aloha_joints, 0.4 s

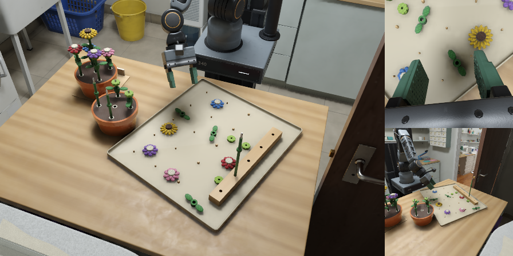R joints 13 10 125 60 35 80, 498 -8 141, 50 39 -78, 62 -78 0, 62. Torso joints 509. Base. Camera 1383 331 898, -66 -23 -71, -34 94 2
[0.233, 0.168, 2.176, 1.052, 0.605, 1.398, 0.66, 0.509, 0.000, 0.000, 0.000]

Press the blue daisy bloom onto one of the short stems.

[0.221, 0.207, 2.313, 1.328, 0.755, 0.888, 0.66, 0.509, 0.000, 0.000, 0.000]
